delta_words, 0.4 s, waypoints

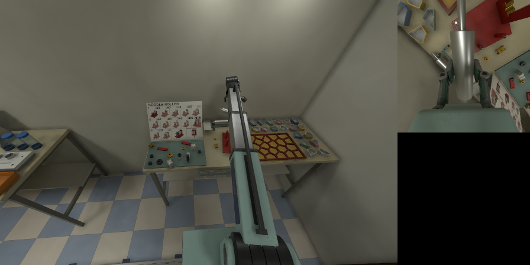R 243 581 812, 15 98 -9, -55 0 -84, 38. Base. Camera 791, 0 69 72, 100 0 0

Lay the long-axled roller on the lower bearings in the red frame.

R right 21 up 3 near 55 cw 32 close 11
